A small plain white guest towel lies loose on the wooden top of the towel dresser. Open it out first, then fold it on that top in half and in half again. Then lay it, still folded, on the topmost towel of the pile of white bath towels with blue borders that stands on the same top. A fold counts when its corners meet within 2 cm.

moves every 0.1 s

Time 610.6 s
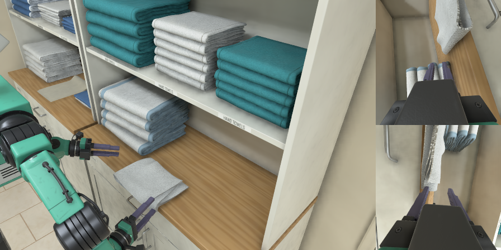C533 R469698424553499585500400499050e443631347 L429686482597521516479598497020e310647500

R498500499505503496500
R496501498511506492500
R494501498514507491500
R493501499513507491500
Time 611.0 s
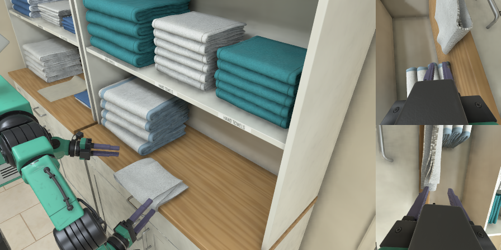C533 R468698423557484580491401487050e439641350 L429686482597521516479598497020e310647500

R492501503508507494500
R491500506504506497500
R491499508501504499500
R491499508500503500500
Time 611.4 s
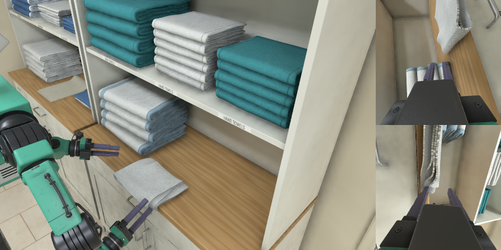C533 R464699425562474574483403480050e435648354 L429686482597521516479598496020e310647500

hold
hold
R499499500
hold
R499499500499500499500
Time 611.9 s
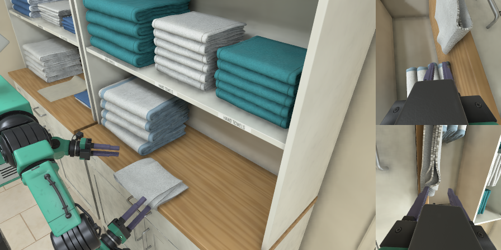C533 R463698426563474573483403480050e434649354 L429686482597521516479598497020e310647500

R498501501495502494500
R497502503491504489500
R497502503489505487500
R498502503488504487500
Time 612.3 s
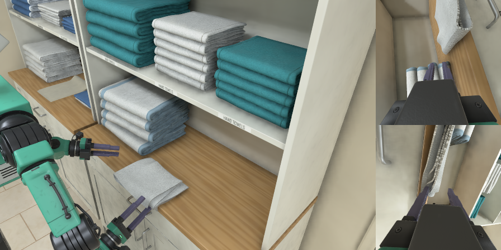C533 R462699427564474573470405492050e433650355 L429686482597521516479598496020e310647500

R498501502490503489500
R498500501493503492500
R498500501497502496500
hold
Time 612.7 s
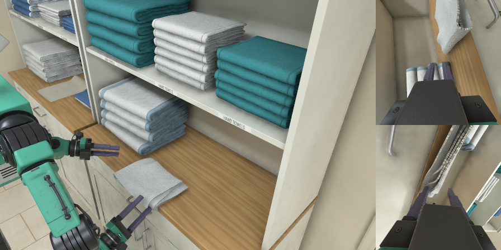C533 R462700428563474573459409504050e433650355 L429686482597521516479598496020e310647500

R499499500500500499500
hold
hold
R500498499502499505496
R500496499503498510490
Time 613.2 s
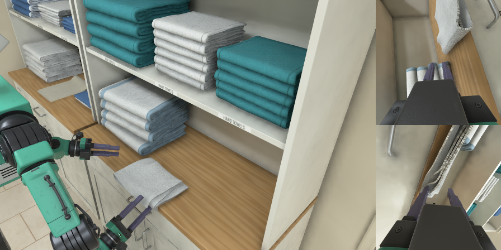C533 R462700428564475573460408503050e433650355 L429686482597521516479598496020e310647500

R500494499504497515500
R500493499504496517492
R501492499502497518500
R502492500501498517492
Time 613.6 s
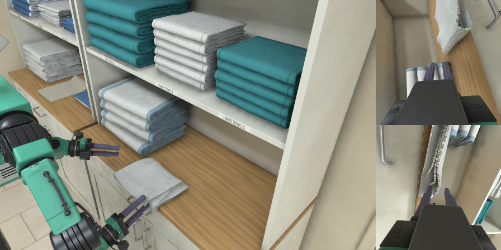C533 R462697428565487575484401497032e437642350 L429686482597521516480598497020e310647500

R501493501499499514500
R501494501498500511500
R500495500498500506500
hold
